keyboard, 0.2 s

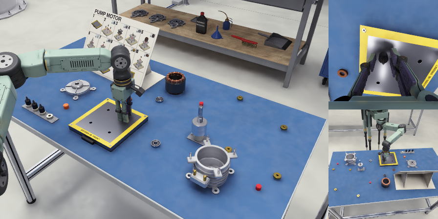R -152 753 955, 0 100 0, -43 0 -90, 34. Base. Camera 796, 0 61 79, 100 0 0

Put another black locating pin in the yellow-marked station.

> r14
